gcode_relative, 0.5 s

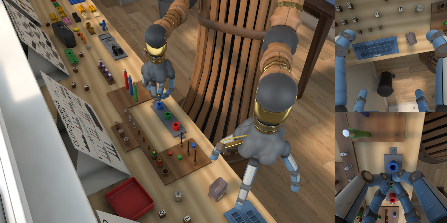R 441 -137 97, 0 0 -100, -19 98 0, 11, tips 0 -15 179, 16 0 179, 1 16 179, -15 0 178. L 765 328 281, 0 0 -100, 0 -100 0, 195, tips 0 110 179, 110 0 179, 0 -110 179, -110 0 179. Camera 1302 361 1020, -61 -33 -72, -45 89 -2

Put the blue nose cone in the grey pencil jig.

T1 G91 G1 X-7.5 Y-4.2 Z-23.6 A0.2 B0.1 C0.0 S0.0
T1 M100 (index) 0.0 -1.2 0.0
T1 M100 (middle) -1.3 -0.6 -0.8
T2 G91 G1 X0.0 Y-0.1 Z0.0
